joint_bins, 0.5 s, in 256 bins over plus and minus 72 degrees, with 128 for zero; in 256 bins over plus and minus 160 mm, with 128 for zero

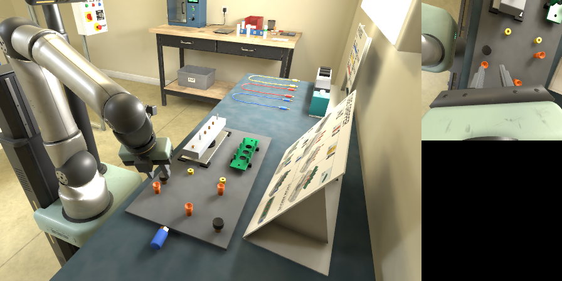R joints 4 -11 -10 121 20 75 52, 349 -3 93, 2 36 -93, 95 29 13, 34. Torso joints 318. Camera 662 -438 529, -31 78 -54, 92 38 2

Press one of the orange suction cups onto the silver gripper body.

133 122 129 135 134 123 157 78 128
